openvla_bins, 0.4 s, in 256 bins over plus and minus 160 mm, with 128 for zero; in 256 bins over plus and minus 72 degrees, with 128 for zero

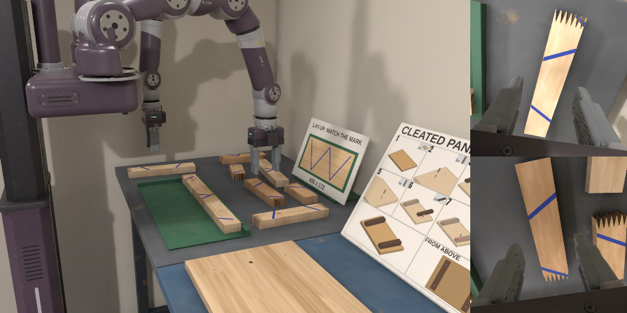R 89 34 1276, 0 96 28, 92 -11 39, 58. L -276 -36 1457, 0 96 28, -37 -26 89, 58. Base. Camera 477, 0 -96 -28

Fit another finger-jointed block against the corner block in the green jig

126 143 134 128 127 128 156 128 128 128 128 128 128 156 128 128 128
